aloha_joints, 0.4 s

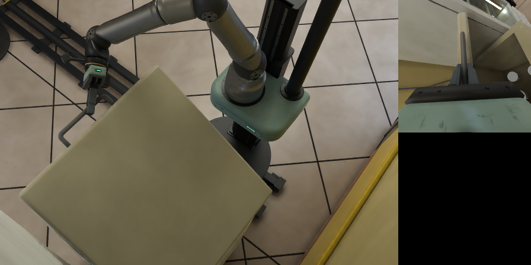R joints 29 21 -21 105 86 79 -55, 554 -225 1161, 79 55 -28, 0 -46 -89, 14. Torso joints 505. Camera 876 381 2284, -37 -25 -89, -62 78 4
[0.507, 0.371, -0.359, 1.825, 1.503, 1.382, -0.964, 0.13, 0.505]

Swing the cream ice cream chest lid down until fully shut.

[0.596, 0.625, -0.359, 1.776, 1.596, 1.532, -1.072, 0.09, 0.505]
